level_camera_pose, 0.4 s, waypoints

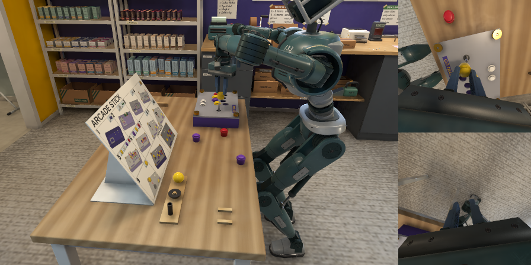R 224 450 1627, 0 100 0, 85 0 53, 25. L 96 425 1134, 0 100 0, -86 0 51, 24. Base. Camera 572, 0 49 87, 100 0 0
R556612657500600500585500553025 L524606534500600500414500551024 B500500500

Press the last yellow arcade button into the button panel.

L529611556500600500414500551000
